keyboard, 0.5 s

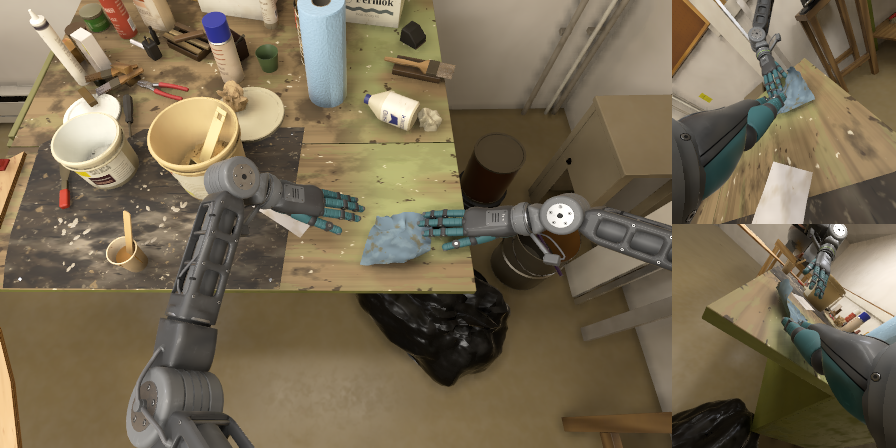R 256 821 375, -19 97 13, -97 -21 14, 30, tips 55 104 75, 27 143 97, 5 154 101, -18 145 98. L -77 745 386, 7 99 10, -99 8 -7, 29, tips 56 -104 74, 26 -143 97, 4 -153 102, -17 -142 102. Base. Camera 1587, -3 89 46, 100 4 0

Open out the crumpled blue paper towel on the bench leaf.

R> x15 L> d19 r2 s29 q13 x1
